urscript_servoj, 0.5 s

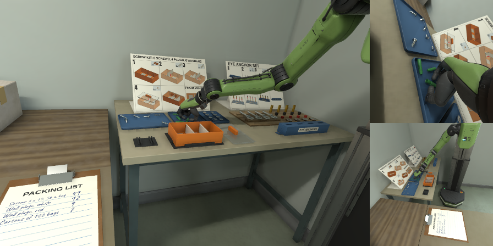R joints -7 41 86 -60 44, 401 -529 801, -16 -28 -95, 80 -60 5, 9, tips 17 30 106, 18 65 107, 6 43 75, -10 40 66. Torso joints 774. Base. Camera 608 359 1156, -20 -91 -37, -98 17 11
servoj([-0.1307, 0.7131, 1.5072, -1.0433, 0.7639])
rq_move(231)
set_thumb([0.017, 0.030, 0.106])
set_index([0.018, 0.065, 0.107])
set_middle([0.006, 0.043, 0.075])
set_ring([-0.010, 0.040, 0.066])
set_torso([0.774])
set_base([0.000, 0.000, 0.0000])

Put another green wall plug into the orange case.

servoj([-0.1330, 0.7154, 1.5083, -1.0441, 0.7662])
rq_move(254)
set_thumb([0.018, 0.034, 0.107])
set_index([0.018, 0.056, 0.108])
set_base([0.000, 0.000, -0.0004])
